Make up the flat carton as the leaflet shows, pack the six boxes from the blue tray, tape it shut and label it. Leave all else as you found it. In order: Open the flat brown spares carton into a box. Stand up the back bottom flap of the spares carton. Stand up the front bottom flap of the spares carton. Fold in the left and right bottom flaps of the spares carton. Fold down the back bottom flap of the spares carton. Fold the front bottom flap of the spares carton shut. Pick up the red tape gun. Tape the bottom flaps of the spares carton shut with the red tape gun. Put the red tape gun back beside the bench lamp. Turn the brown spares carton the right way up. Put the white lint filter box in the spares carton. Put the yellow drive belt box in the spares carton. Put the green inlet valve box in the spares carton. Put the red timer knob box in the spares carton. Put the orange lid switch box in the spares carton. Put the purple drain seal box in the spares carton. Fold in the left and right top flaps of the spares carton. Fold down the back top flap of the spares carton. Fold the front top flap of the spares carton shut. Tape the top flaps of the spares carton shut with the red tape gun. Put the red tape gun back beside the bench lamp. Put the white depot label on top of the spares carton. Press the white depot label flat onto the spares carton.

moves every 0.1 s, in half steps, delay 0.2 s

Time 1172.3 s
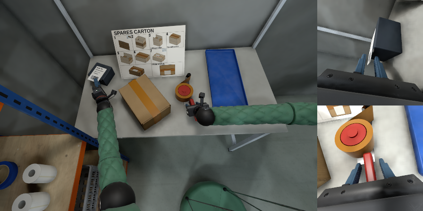C563 R534708356486574566598500521052e668649311 L389693392460500592500600500024e459642234

R495424483497498497500 L505496495
R484422502488492495500
R475426523477488492500
R471432537474486489500
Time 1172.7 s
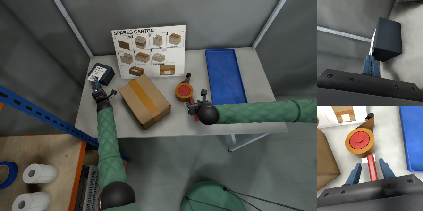C563 R534695352486576564598499522052e669647313 L389693392460500592500600500000e458642235

R464430543473484487500
R462436542471484487500
R459440545472486489500e434472547
R454452552476486490500
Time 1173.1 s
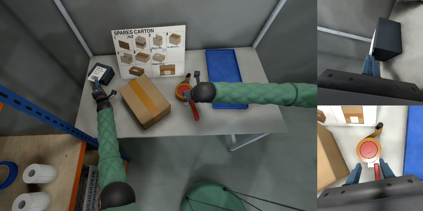C563 R527681361487587547594496533052e662640324 L389693392460500592500600500000e459642235

R452464559479488491500
R449472562481490493500
R448474566481490493500
R447474565481488493500e407474530
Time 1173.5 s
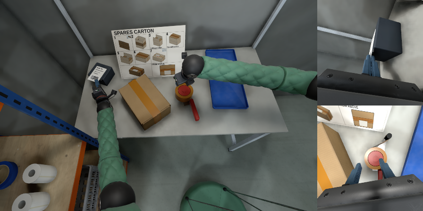C563 R517672373490595530590496543052e649633333 L389693392460500592500600500000e459642234

R448474566481488493500
R447478563481490493500
R446478561483490492500
R452478553485490492500
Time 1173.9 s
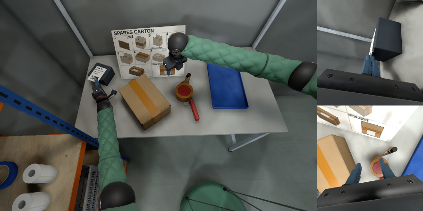C563 R505668388494599515586497551052e632627340 L389693392460500592500600500000e459642234

R463478546488492493500
R476484532491496496500
R485488519496496499500
R493494506498498501500
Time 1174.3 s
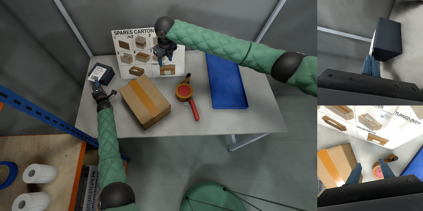C563 R496664399500600503582499557052e614619345 L389693392460500592500600500000e459642234

R498494501500500500500
hold
hold
hold
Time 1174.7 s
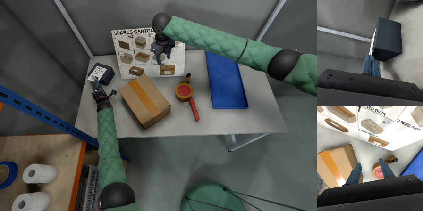C563 R494664401500600501582500558052e610617346 L389693392460500592500600500000e459642234

hold
R502498499
R504498499
hold
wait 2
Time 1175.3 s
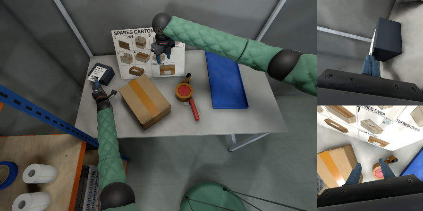C563 R494664401500600501582499558052e610617346 L389693392460500592500600500000e459642234

L504494493
L504492493
L504488491
L504484493
L505480495
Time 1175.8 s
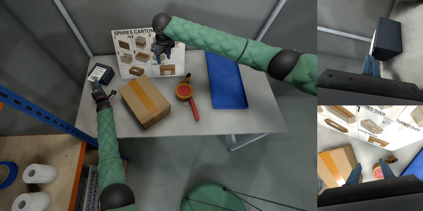C563 R494664401500600501582499558052e611617346 L389692392460500592500600500000e458643233

L505476495
L504474493
L504476493
hold
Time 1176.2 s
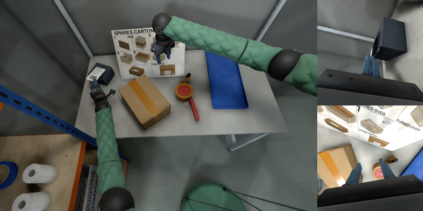C563 R494664401500600501582499558052e611617346 L388689391460500592500600500000e458644230

hold
hold
L506494498
Le482472526
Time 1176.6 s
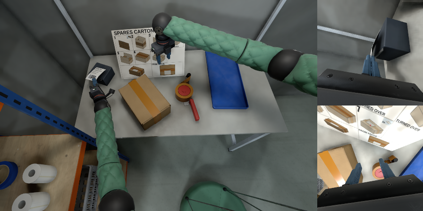C563 R494664401500600501582499558052e611617346 L388687390460500592500600500000e458646228

Le472464525
Le472462525
Le475464528
R501496498 Le475462528
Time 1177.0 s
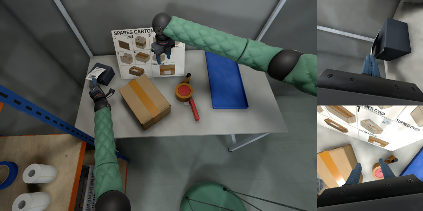C563 R494664401500600501582499558052e611617346 L388686390460500592500600500000e455644227

Le475462530
Le478462531
L505490495e481464528
L507478494502498501500
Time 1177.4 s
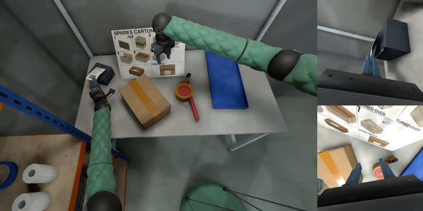C563 R494664401500600501582499558052e611617346 L388686390460500592500600500000e448639227

L510460493507496502500
L517442493509494504500
L520426490512490505500
L528424488512482505500e541530505
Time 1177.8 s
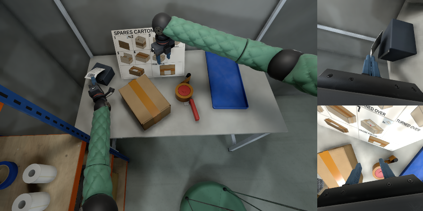C563 R494664401500600501582499558052e611617346 L389681390458496591498600503000e447639225

L536430486510476506500
L545438481508472506500
L549446476507470504500
L558458471504472501500
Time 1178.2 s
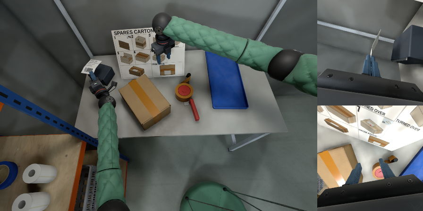C563 R494664401500600501582499558052e611617346 L394666387446488583493599510000e455648220

L562468470500474500500
L566480467498476501500e575530510
L567486467499478498500
L567490465499480498500
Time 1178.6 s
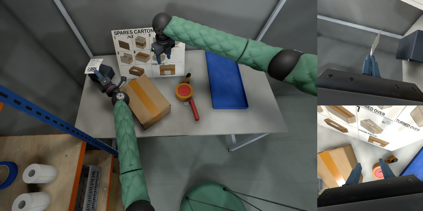C563 R494664401500600501582499558052e610617346 L406658382431487571491599509000e475660219

L569488466498480499500
L569488466498478499500e565514511
L567490465498478499500
L567492465497480497500
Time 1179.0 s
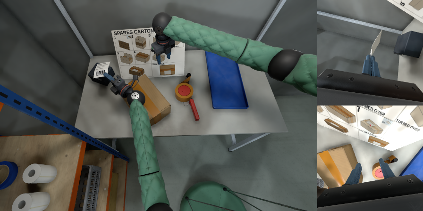C563 R494664401500600501582499558052e610617346 L421657375421489561491599506000e492667217

L566494467497480497500
L564498470499480496500
L567502473499482496500e548500516
L570506476496484495500e535498515
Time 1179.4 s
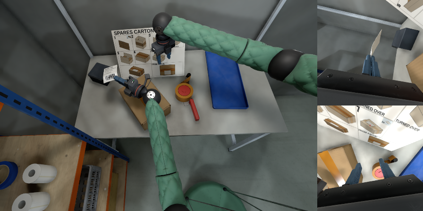C563 R495664401500600501582499558052e610617346 L435656368413493548493600502000e507670217

L569506479496484495500e532496518
L574506481498482494500e516494520
L573508480498482494500e493492521
L571508478496484495500e498490521
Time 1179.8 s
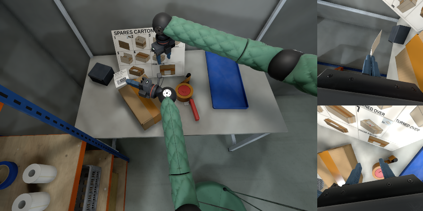C563 R494664401500600501582499558052e610617346 L450657363407497537497600499000e518671217

L569506479496484495500e501490525
L572508482496484495500e494488531
L570512484496484495500e493486535
L568522489496486495500e498484538
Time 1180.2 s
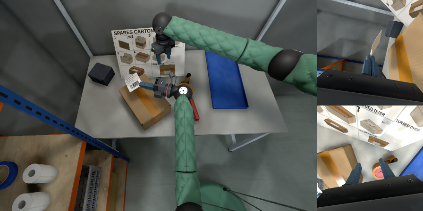C563 R494664401500600501582499558052e610617346 L467660360403502526501600497000e518671218

L562528493496488495500e498482538
L551530498495492497500e502484537
L538524504495494497500e500484535
L526520503e495484533
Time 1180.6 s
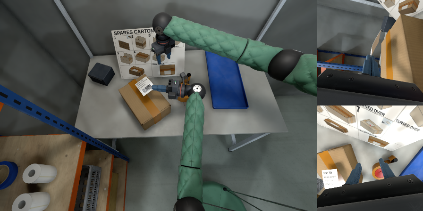C563 R495664401500600501582499558052e610617346 L481665358402506516505600494000e518669222

L517512501
Le497490519
hold
L499496498
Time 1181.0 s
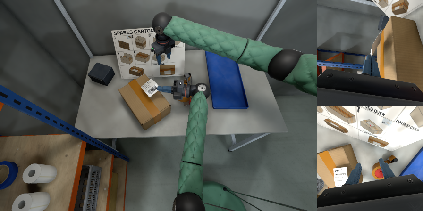C563 R494664401500600501582499558052e610617346 L487670359401507514506600492000e517667226

hold
R496496495500500500488 L497498497500498500500
R490498488 L494502493
R483500478 L492506494500496500500
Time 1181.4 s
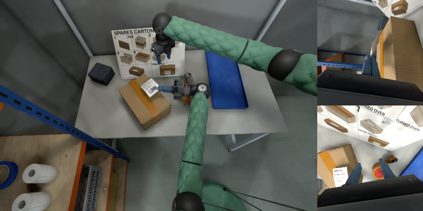C563 R494664401500600501582499558052e610617346 L487670359401507514506600492000e517667226

R471502464 L494510493
R461502457 L499510496
R458504456 L500514494
R460506455 L500516494
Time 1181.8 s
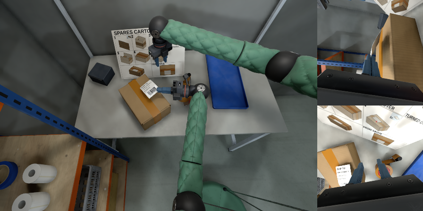C563 R490665396500600501582500558040e607618345 L485672359401507512506599492000e517667227

R460506453 L502518493
R463508456 L503518495
R465514456 L503516495e497494513
R467518455 L501512496
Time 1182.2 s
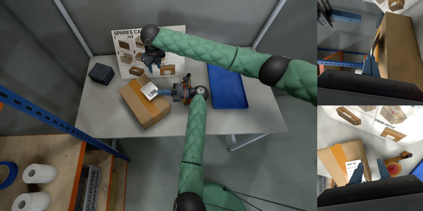C563 R481667387500600501582499558040e601620342 L486676358401507512506600492000e518667226

R469522457 L499508496
R471524456 L499504498
R477522461
R483518469
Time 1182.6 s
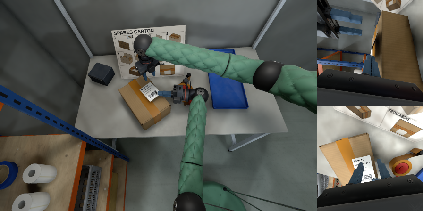C563 R474672378500600501582500558040e596623339 L486679358401507512506600492000e518667226

R487512477
R491506484
R495502491
hold
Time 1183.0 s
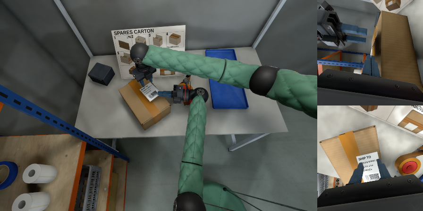C563 R471676372500600501582499558040e593625336 L486679358401507512506600492000e518667226

hold
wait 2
L499498496
hold
L499496496
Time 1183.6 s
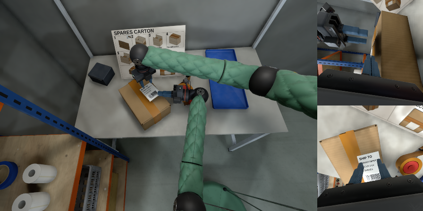C563 R470676371500600501582500558040e593626335 L486679358401507512506600492000e518667226

hold
hold
R496508499
R494518502
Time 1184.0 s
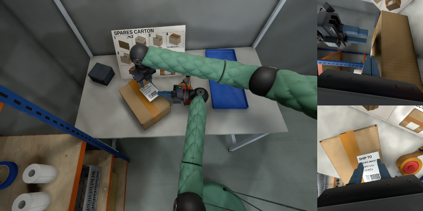C563 R470676371500600501582500558040e593626335 L486679358401507512506600492000e518667226

R494526502
R496526501
R498524499
R499518498
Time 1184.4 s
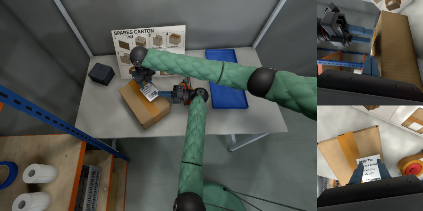C563 R469681372500600501582499558040e592626335 L486679358401507512506599492000e518667226

R501514498
R501510498
R499506496
R499506496
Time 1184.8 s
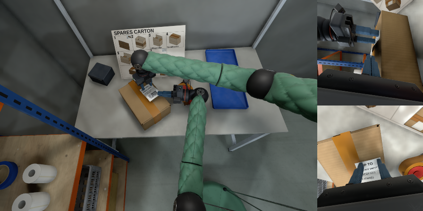C563 R469685373500600501582500558040e591627333 L486679358401507512506599492000e518667226

hold
hold
L499498496500500500514
L499496496500500500509
hold
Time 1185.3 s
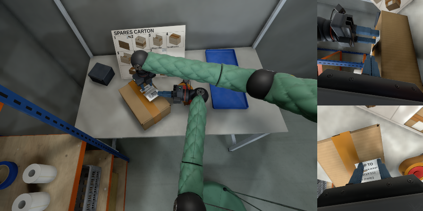C563 R469686373500600501582499558040e591627333 L486679358401507512506599492000e518667226

L498498499
hold
hold
hold
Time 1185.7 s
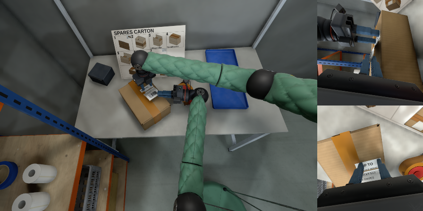C563 R469686373500600501582499558040e591627333 L486679358401507512506599492008e518667226

hold
L505496496
L517494495e494492514
L533492493
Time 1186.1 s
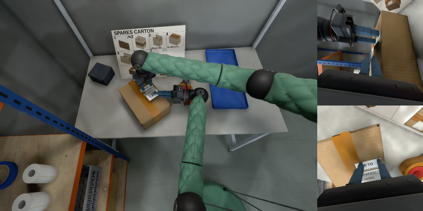C563 R469686373500600501582499558040e591627333 L486679358401507512506599492008e518667226

L549490488e500492515
L555490481500502500500
L547488468502504499500
L542486457504508499500e503516468
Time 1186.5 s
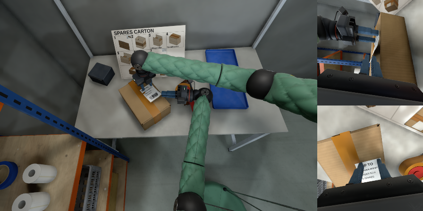C563 R469686373500600501582499558040e591627333 L493679357401507512506599492008e518667226

L536486450504508499500
L524486445504508499500e509522450
L513486442504510499500
L504488441504510501500
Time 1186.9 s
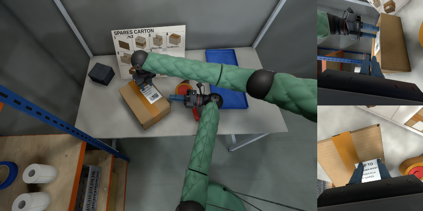C563 R469686373500600501582499558040e591627333 L503676349402508517507600493008e519671218

L497490438504510501500
L496490443504510499500
L497490451504508499500e474508453
L497494461502506501500
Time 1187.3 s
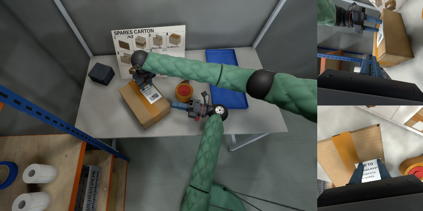C563 R469686373500600501582499558040e591627333 L505674336404508525507600496008e517676202

L499496473502504501500
L500498485502502499500
L500498492
hold
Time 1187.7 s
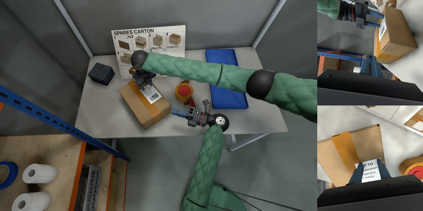C563 R469686373500600501582499558040e591627333 L504673328405508530507600497008e513678193

hold
hold
hold
R500492494
R504482491
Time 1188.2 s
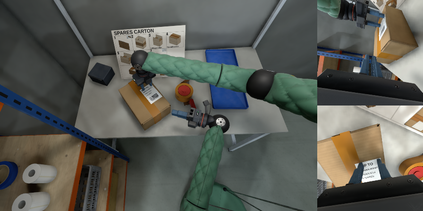C563 R469686373500600501582499558040e591627333 L504673327405508531507600498008e513678192

R514480475
R525488462e518518491
R520500467
R511510480
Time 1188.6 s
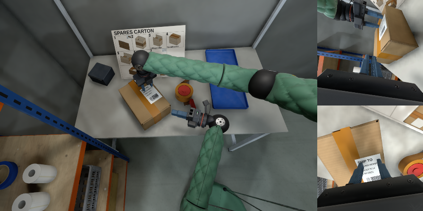C563 R471683369500600501582499558040e593628334 L504673327405508531507600498008e513678192

R502514493
R499514498
hold
R499506496
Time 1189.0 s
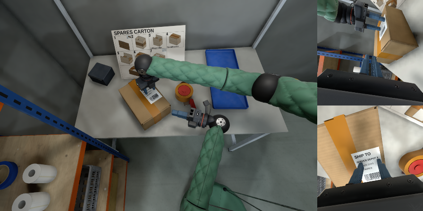C563 R474686366500600501582499558040e597631332 L504673327405508531507600498008e513678192

hold
R499504496
R501494496
R504482491
R512478478
R520486467
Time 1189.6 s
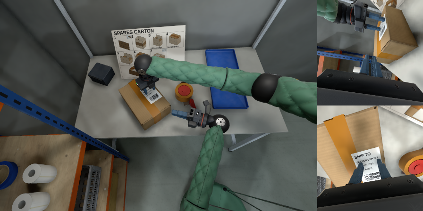C563 R474686366500600501582499558040e597631332 L504673327405508531507600498008e513678192

R517502472
R510512485
R503514495
R498512499
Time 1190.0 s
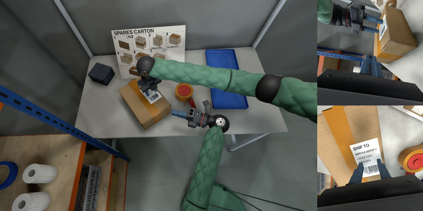C563 R477684361500600501582500558040e601633332 L504673327405508531507600498008e513678192

R497506497
hold
hold
hold
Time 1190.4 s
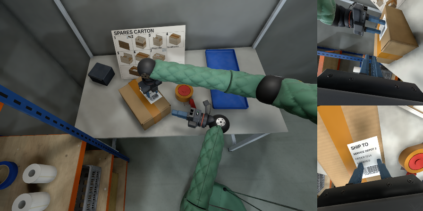C563 R478686361500600501582499557040e601633331 L504673327405508531507600498008e513678192

R499494496
R502482491
R511478480
R519486470
R514502475
R506512486
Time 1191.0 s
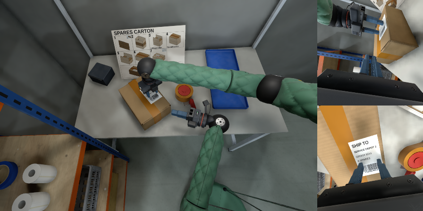C563 R478683359500600501582499558040e603634332 L504673328405508531507600498008e513678192

R502516493
R499512498
R500506500
hold
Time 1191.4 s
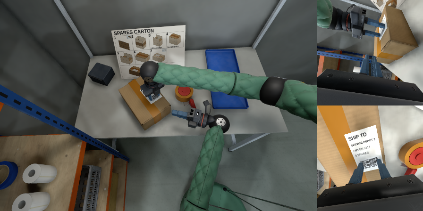C563 R480686356500600501582500558040e605635330 L504673327405508531507600498008e513678192

hold
hold
R501504498
R503502495
R504500493
